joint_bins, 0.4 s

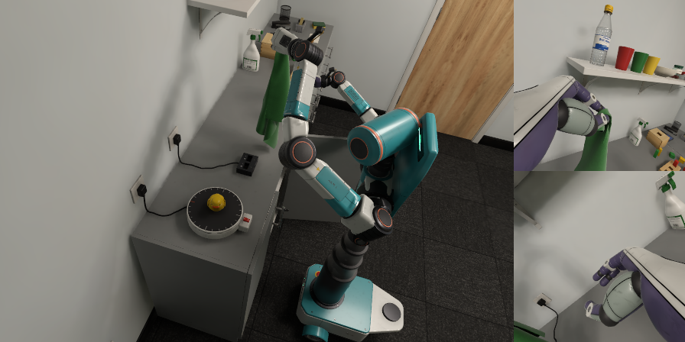R joints -15 61 50 87 119 -56 29, 458 -563 1104, 53 82 -20, 84 -54 0, 35, tips 15 23 122, 23 73 123, 6 73 123, -9 32 78, -19 32 70. L joints 122 -4 -57 67 68 -60 88, 498 -278 1475, 7 -85 -52, -95 10 -29, 0, tips 18 -49 122, 22 -60 122, 5 -43 121, -12 -48 119, -28 -50 106. Torso joints 365. Camera 303 941 2086, 13 -66 -74, -95 -28 9

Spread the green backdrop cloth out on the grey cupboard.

128 128 128 128 128 128 128 96 128 128 128 128 128 128 128 128 128 128 128 128 128 128 128 128 128 128 128 128 128 128 0 128 128 128 128 128 128 128 128 128 128 128 128 128 128 128 128
